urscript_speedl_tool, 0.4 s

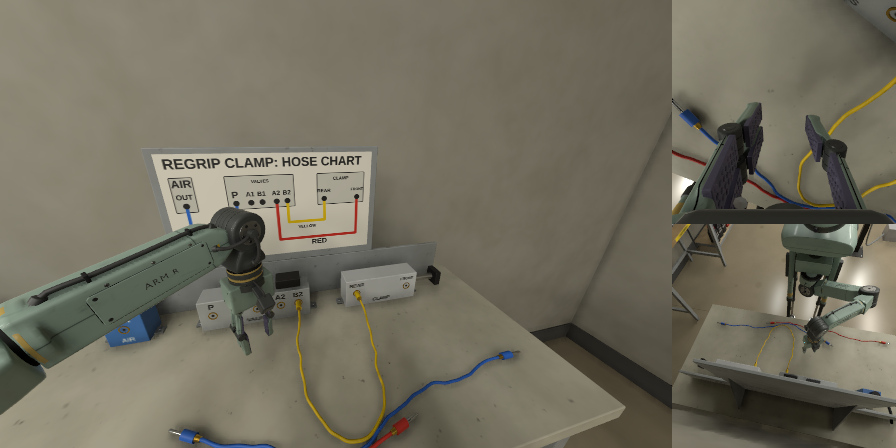R -171 392 367, 0 100 1, 72 -1 69, 44. Base. Camera 500, 0 36 93, 100 0 0

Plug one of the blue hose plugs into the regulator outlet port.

speedl(in_tool([-0.056, -0.224, 0.027, -0.01, 0.00, -0.91]), a=5)
rq_move(162)
set_base([0.000, 0.000, 0.000])
